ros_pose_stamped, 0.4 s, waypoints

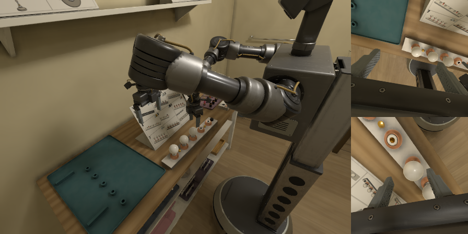R 433 115 147, 0 -1 -100, -87 50 0, 66. L 521 361 322, 0 0 -100, 0 -100 0, 110. Base. Camera 65 755 722, 50 -63 -59, -81 -58 -7
right_pose: {position: {x: 0.4330, y: 0.1145, z: 0.1470}, orientation: {x: 0.501, y: -0.865, z: 0.003, w: 0.003}}
right_gripper: {position: 0.0657}
left_pose: {position: {x: 0.5206, y: 0.3605, z: 0.3224}, orientation: {x: 1.000, y: 0.000, z: 0.000, w: 0.000}}
left_gripper: {position: 0.1100}
base: {forward: 0.0000, left: 0.0000, turn_left: 0.000}

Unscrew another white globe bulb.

right_pose: {position: {x: 0.4341, y: 0.1304, z: 0.1171}, orientation: {x: 0.359, y: -0.933, z: -0.002, w: -0.001}}
left_pose: {position: {x: 0.5209, y: 0.3600, z: 0.3229}, orientation: {x: 1.000, y: 0.000, z: 0.000, w: 0.000}}
